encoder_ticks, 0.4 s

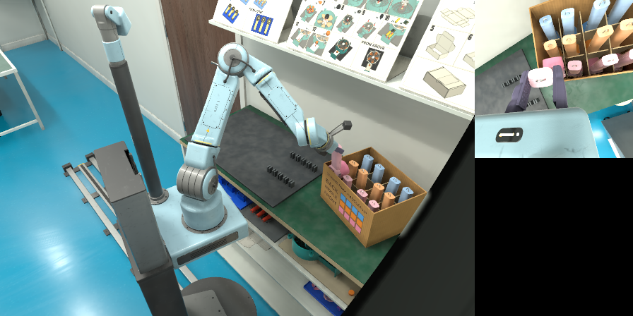R joints -37 38 -73 129 98 58 58, 554 -117 279, 74 -3 -67, -8 -100 -5, 35. Torso joints 588. Base. Camera -178 -881 1085, 32 71 -63, 89 -46 -7
1625,2480,1212,3517,3165,2705,2704,35,588,0,0,2048

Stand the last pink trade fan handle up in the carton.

1654,2555,1257,3448,3073,2670,2835,25,588,0,0,2048
